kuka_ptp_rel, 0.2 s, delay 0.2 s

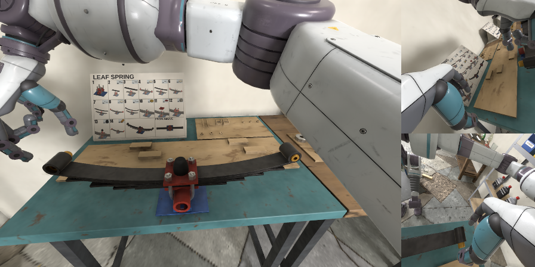R joints 147 -4 -89 75 134 -82 -64, 580 313 201, 13 -11 -99, -79 59 -17, 46, tips 21 13 153, 21 103 154, 9 54 93. L joints -23 97 74 94 128 -62 -43, 711 493 187, 17 -20 -96, -63 73 -26, 57, tips 21 -19 153, 30 -97 155, 6 -96 155. Torso joints 271. Base. Head -4 31. Camera 270 -6 392, 85 -6 -52, -7 -100 0

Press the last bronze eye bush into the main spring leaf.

R: PTP_REL {A1 -0.04, A2 0.83, A3 -0.22, A4 0.62, A5 -0.14, A6 1.97, A7 3.67}
R: GRIP(45.5)
L: PTP_REL {A1 -0.05, A2 0.07, A3 -0.03, A4 -0.08, A5 0.03, A6 0.03, A7 -0.04}
L: GRIP(56.7)
